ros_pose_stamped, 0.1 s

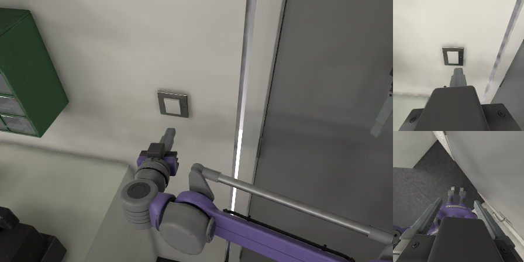R 350 -1 456, 0 0 -100, 0 -100 0, 80. L 659 356 356, 74 -63 -22, -63 -77 8, 0. Camera 165 564 910, 60 -35 -72, -52 -85 -3
right_pose: {position: {x: 0.3498, y: -0.0007, z: 0.4556}, orientation: {x: -1.000, y: 0.000, z: 0.000, w: 0.000}}
right_gripper: {position: 0.0800}
left_pose: {position: {x: 0.6593, y: 0.3560, z: 0.3557}, orientation: {x: 0.744, y: -0.238, z: 0.576, w: 0.240}}
left_gripper: {position: 0.0000}

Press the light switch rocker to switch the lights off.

right_pose: {position: {x: 0.3499, y: -0.0006, z: 0.4555}, orientation: {x: -1.000, y: 0.000, z: 0.000, w: 0.000}}
left_pose: {position: {x: 0.6830, y: 0.3547, z: 0.3533}, orientation: {x: 0.699, y: -0.253, z: 0.618, w: 0.257}}
